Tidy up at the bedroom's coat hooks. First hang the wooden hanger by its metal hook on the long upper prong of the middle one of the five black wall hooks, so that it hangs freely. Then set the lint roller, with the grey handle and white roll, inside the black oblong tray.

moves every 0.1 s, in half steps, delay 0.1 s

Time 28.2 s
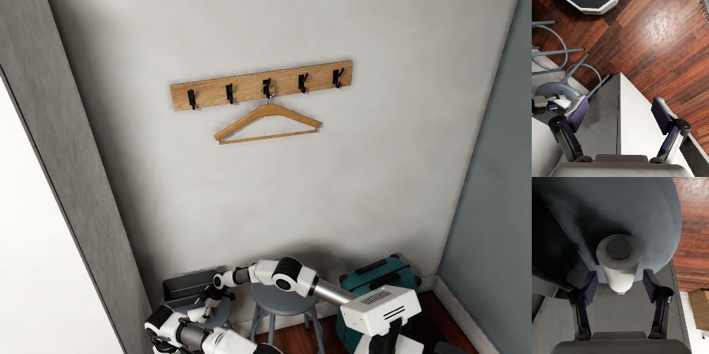C536 R416859515444583495528514405072e509776488 L423781410500600500449500414096e491717369

hold
R503498499
hold
hold
R503498499500500500460
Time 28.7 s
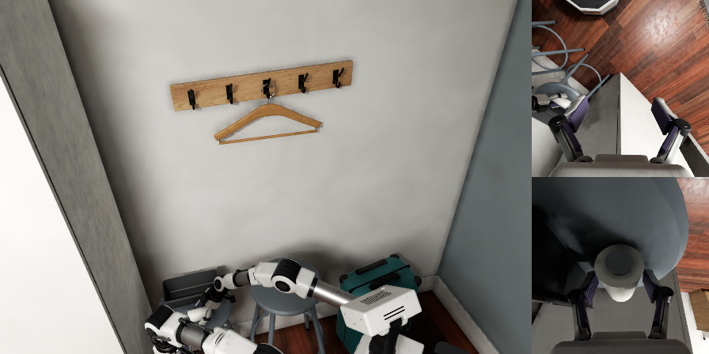C536 R416861515444583496528514405071e509777488 L423781410500600500449500414096e491717369

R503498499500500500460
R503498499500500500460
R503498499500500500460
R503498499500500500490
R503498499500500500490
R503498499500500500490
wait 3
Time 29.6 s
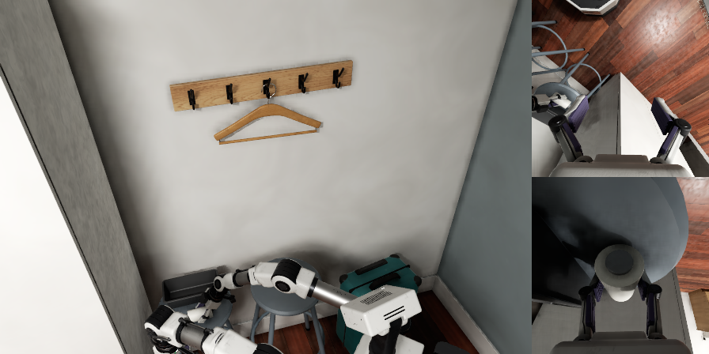C536 R416861515444583496528514405051e509777488 L423781410500600500449500414096e491717369

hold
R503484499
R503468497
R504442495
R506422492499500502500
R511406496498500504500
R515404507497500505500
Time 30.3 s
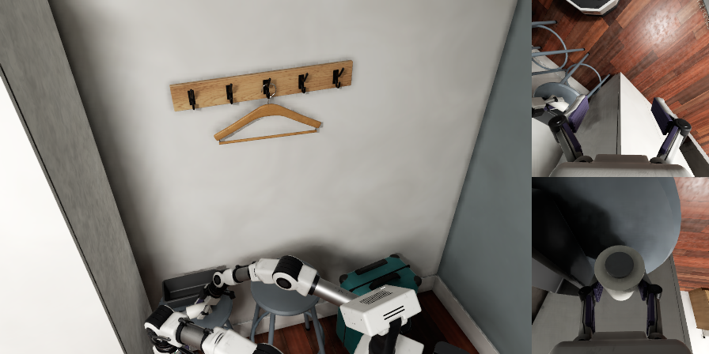C536 R416847514443582496527514405052e511766486 L423781410500600500449500414096e491717369

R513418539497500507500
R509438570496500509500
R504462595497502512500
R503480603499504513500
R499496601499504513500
